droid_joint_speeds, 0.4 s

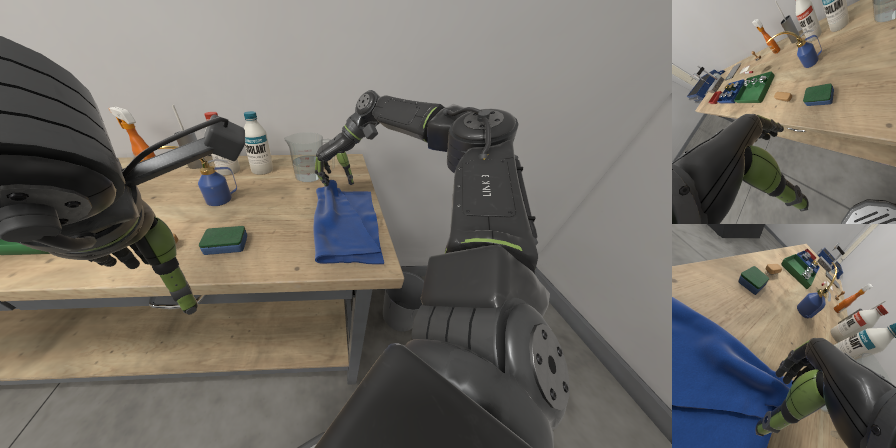R joints -46 116 37 59 145 -71 -67, 504 -499 71, 2 1 -100, 68 73 2, 57, tips 20 -14 122, 21 60 126, 4 56 125, -12 57 121, -28 49 110. L joints 128 10 -87 110 -88 93 -79, 357 -54 166, 0 0 -100, -100 0 0, 96, tips 15 12 123, 21 -106 124, 4 -106 125, -13 -107 122, -28 -104 102. Torso joints 314. Head -47 39. Camera 80 -65 394, 53 -57 -63, -73 -68 0

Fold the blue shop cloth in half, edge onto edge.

[0.02, -0.01, -0.01, 0.00, -0.02, -0.01, 0.01, 0.40, 0.000, 0.000, 0.000, 0.000, 0.000, 0.000, 0.000, 0.000, 0.000, 0.000, 0.000, 0.000, 0.000, 0.000, 0.000, 0.00, 0.00, 0.00, 0.00, 0.00, 0.00, 0.00, 0.00, 0.000, 0.000, 0.000, 0.000, 0.000, 0.000, 0.000, 0.000, 0.000, 0.000, 0.000, 0.000, 0.000, 0.000, 0.000, 0.000, 0.00, 0.00]
